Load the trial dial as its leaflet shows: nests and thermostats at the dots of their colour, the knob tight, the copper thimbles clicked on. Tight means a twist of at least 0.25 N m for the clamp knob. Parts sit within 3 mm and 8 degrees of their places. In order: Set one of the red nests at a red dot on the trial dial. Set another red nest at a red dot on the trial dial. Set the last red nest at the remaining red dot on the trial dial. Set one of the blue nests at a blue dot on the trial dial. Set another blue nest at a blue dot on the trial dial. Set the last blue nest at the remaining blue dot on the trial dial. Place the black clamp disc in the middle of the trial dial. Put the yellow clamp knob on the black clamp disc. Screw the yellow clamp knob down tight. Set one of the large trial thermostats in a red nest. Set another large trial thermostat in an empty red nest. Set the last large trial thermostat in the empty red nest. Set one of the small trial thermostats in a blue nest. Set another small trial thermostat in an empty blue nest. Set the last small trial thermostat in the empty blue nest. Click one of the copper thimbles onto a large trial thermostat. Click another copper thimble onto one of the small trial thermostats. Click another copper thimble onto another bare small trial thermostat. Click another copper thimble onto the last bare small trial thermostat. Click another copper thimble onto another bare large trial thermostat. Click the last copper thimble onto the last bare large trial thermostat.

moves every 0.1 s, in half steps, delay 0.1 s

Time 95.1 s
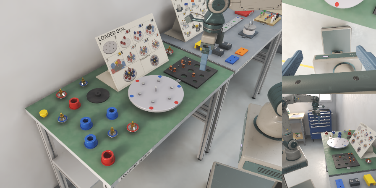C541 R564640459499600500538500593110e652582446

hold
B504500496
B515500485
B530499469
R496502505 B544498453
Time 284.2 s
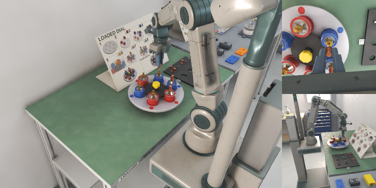C541 R526686522500600500566500575012e547587447

R500508500
R500510500
R501510503
R502512501
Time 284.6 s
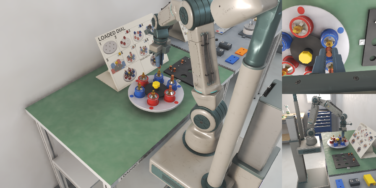C541 R526687522500600500566500575012e547587448

R500512500
R498510499
R500510500
R500510500
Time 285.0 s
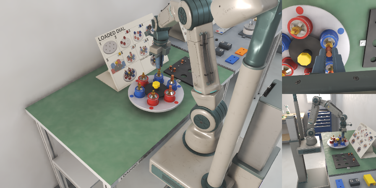C541 R526690522500600500566500575012e546588448

R500510500
R500510500
R500512500
R500512500
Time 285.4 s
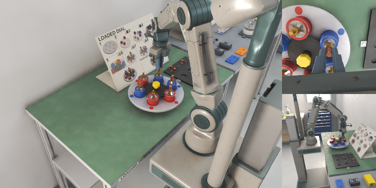C541 R526692522500600500566500575012e545588449

R500512500
R500512500
R500510500
R500512500
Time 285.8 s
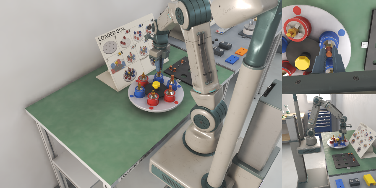C541 R526694522500600500566500575012e544588450

R500516500
hold
hold
R500510500500500500510
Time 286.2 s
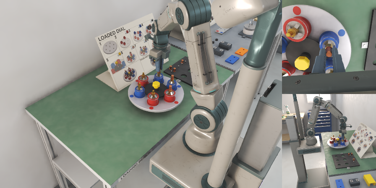C541 R526694522500600500566500575012e544588450

R500506500
hold
hold
hold
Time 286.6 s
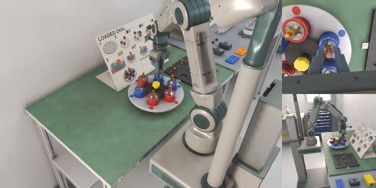C541 R526695522500600500566500575022e544589450

hold
R501470503500500500505
R505442509
R525432537
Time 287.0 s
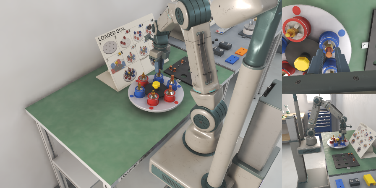C541 R526691523500600500566500575027e546588448

R546448569
R559492594
R565538599e462540586
R564574596
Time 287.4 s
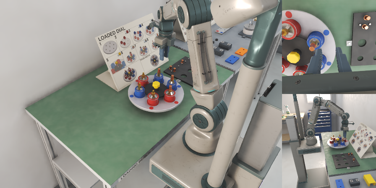C541 R536684537500600500566500575027e543592459

R560588592
R555590579
R545584566
R530566546
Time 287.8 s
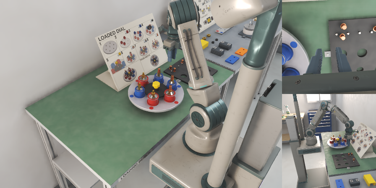C541 R548702554500600499566500575027e540603479

R518548528
R508526512
hold
hold
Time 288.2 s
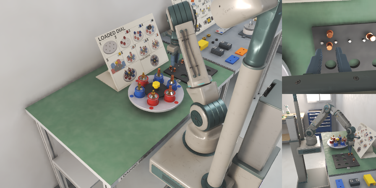C541 R551710560500600500566500575027e540607484

hold
R502520495
R505540493
R505546493
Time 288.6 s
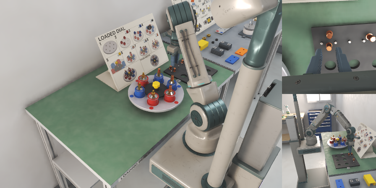C541 R551713559500600500566500575027e540608485

R503534499500500500495
R501518498
R500506500500500500478
R500500500
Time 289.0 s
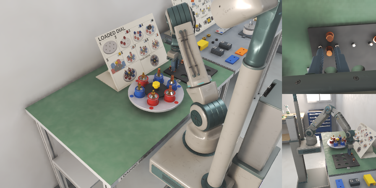C541 R552719559500600500566500575012e540610487

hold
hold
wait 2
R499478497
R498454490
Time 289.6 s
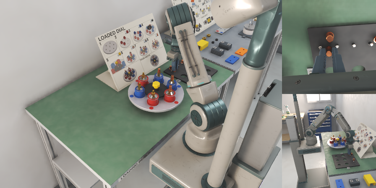C541 R552719559500600500566500575012e540609486

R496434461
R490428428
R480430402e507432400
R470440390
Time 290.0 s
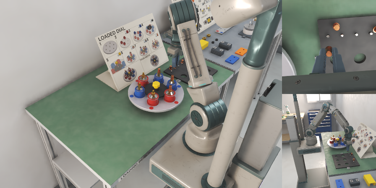C541 R550705549500600501566500575012e542598471

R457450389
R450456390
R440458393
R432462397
